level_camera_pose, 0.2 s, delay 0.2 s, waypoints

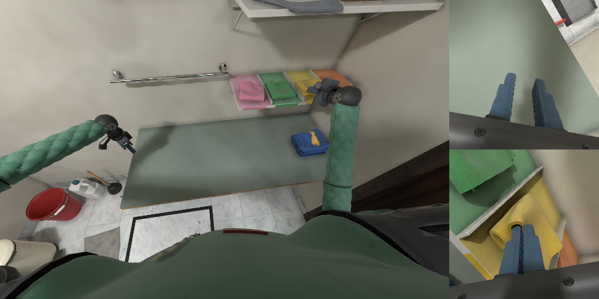R 434 436 676, -14 41 90, 22 -88 43, 2. L -530 702 493, 5 100 1, -75 3 66, 22. Base. Head -9 54. Camera 1603, 0 82 58, 100 0 0
R609609419486541590522412543002 L368676373505600501425503566022 B500500500 E500500

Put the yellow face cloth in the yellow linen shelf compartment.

R609609419486541590522412543018 E500499
